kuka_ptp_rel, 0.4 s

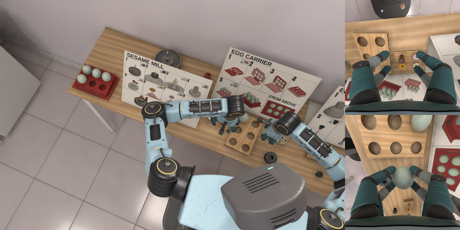R joints 51 42 -68 112 57 -93 72, 433 -140 124, 10 -1 -100, 98 -16 9, 26, tips 19 -21 131, 19 22 131, -19 22 131, -19 -21 131. L joints 56 30 -71 109 62 -100 -28, 404 71 144, -1 1 -100, 17 99 1, 54, tips 19 35 131, 19 -35 131, -19 -35 131, -19 34 131. Torso joints 824. Base. Camera 15 192 1235, 31 10 -95, 31 -95 0

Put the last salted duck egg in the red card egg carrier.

R: PTP_REL {A1 -3.82, A2 10.96, A3 2.16, A4 11.51, A5 4.39, A6 0.40, A7 1.47}
R: GRIP(11.2)
L: PTP_REL {A1 3.75, A2 -12.47, A3 -1.00, A4 -18.49, A5 -1.27, A6 2.31, A7 -5.12}
L: GRIP(53.8)
